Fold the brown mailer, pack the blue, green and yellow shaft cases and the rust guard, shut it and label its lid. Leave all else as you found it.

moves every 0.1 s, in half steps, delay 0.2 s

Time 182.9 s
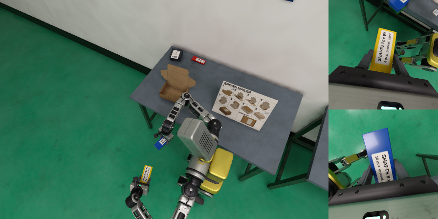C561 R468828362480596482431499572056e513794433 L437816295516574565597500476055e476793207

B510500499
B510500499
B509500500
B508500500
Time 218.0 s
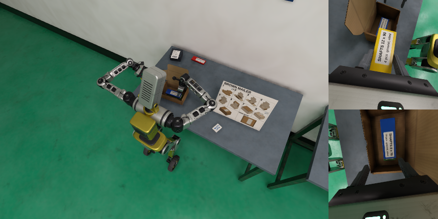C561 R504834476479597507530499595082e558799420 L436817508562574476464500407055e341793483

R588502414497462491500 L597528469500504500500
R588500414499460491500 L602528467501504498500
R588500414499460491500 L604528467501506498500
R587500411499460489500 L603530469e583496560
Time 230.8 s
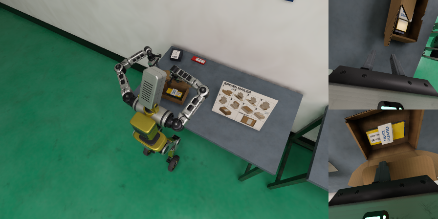C561 R500821496511597523410500544000e544771432 L455822534530592475456490411040e378785510

R487458468500500500500
R491438444
R505436428499504502500
R531460432494524511500
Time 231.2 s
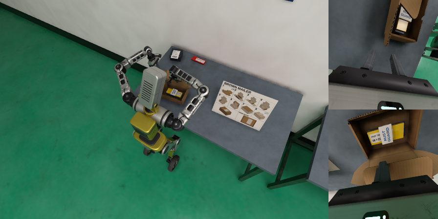C561 R499816492512597524410500544000e544769430 L455822534530592475456490411040e378785510

R552484446489544520500
R565500458488554523500
R566504461488556523500
R566504461488556523500
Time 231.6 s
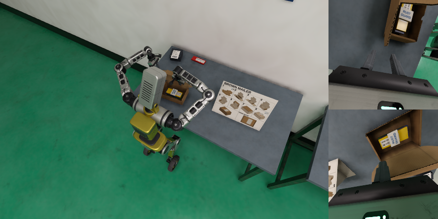C561 R507809479507598517422494563000e552766420 L455822534530592475456490411040e378785510

R563504462488556523540e537516441
R567506465488556523500e533516439
R567506470488556523500e528518442
R567512482488556523500
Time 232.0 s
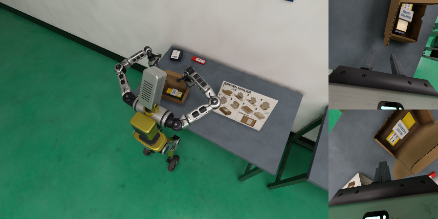C561 R521810471494599509457490590015e560770408 L455822534530592475456490411040e378784510

R568518498488556523500
R564524517488554523500
R557528532490554524500
R548530546490556522500
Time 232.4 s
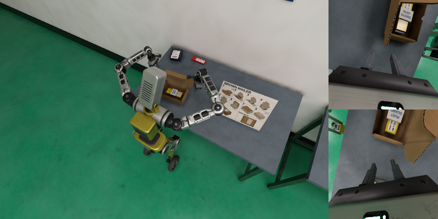C561 R535813468479598506499494600040e565775398 L455822534530592475456490411040e378785510

R538530557489554521500
R518530573492540516500
R498528582497524509500
R492518556499510504500
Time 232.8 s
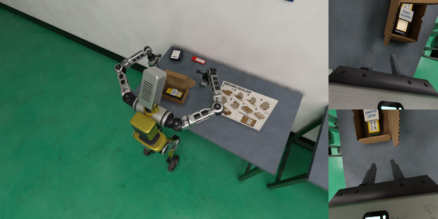C561 R545819479465593509538506592040e565780402 L455822534530592475456490411040e378785510

R495506521
hold
hold
hold
